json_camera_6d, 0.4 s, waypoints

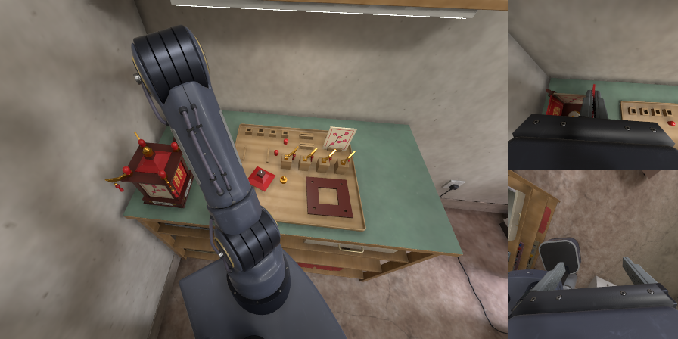R 545 467 131, 0 57 82, 47 72 -51, 110. L -214 -321 803, 10 -15 98, 99 11 -9, 3. Base. Head 62 55. Camera 723, 0 -57 -82
{"right": {"position": [0.545, 0.467, 0.131], "rotation": [0.883, -0.384, 0.271, 0.470, 0.723, -0.506], "gripper": 0.110}, "left": {"position": [-0.214, -0.321, 0.803], "rotation": [0.099, -0.982, -0.163, 0.990, 0.114, -0.087], "gripper": 0.003}, "base": [0.000, 0.000, 0.000], "head": [1.081, 0.959]}

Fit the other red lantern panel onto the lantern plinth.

{"right": {"position": [0.545, 0.467, 0.131], "rotation": [0.882, -0.385, 0.271, 0.470, 0.723, -0.506], "gripper": 0.110}, "left": {"position": [-0.214, -0.306, 0.825], "rotation": [0.098, -0.982, -0.162, 0.990, 0.113, -0.086], "gripper": 0.000}, "base": [0.000, 0.000, -0.001], "head": [1.081, 0.959]}
